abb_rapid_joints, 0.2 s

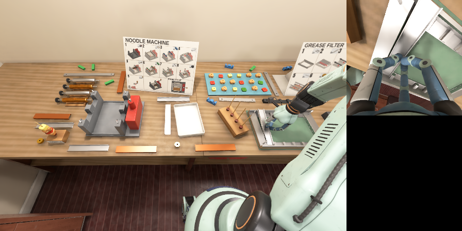R joints 38 40 103 9 36 45, 396 -295 37, 1 7 -100, 0 -100 -7, 1, tips 0 -13 148, 1 0 140, -11 6 148. Torso joints 321. Base. Head 0 57. Camera 36 211 696, 54 0 -84, 0 -100 0
MoveAbsJ [37.8,40.2,102.8,9.4,36.5,44.6], vmax, fine, tool0;
g_MoveTo 1.2;
Set_thumb [0.0,-12.9,147.8];
Set_index [0.5,-0.4,140.3];
Set_middle [-10.6,6.2,147.5];
Set_torso [321.3];
Set_base [0.0,0.0,0.0];
Set_head [0.1,57.4];

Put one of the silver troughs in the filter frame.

MoveAbsJ [37.6,40.4,102.6,9.3,36.8,44.9], vmax, fine, tool0;
g_MoveTo 18.6;
Set_thumb [0.0,-10.2,146.7];
Set_index [26.7,17.2,154.5];
Set_middle [-8.7,5.7,146.2];
Set_base [-0.1,-0.1,0.0];
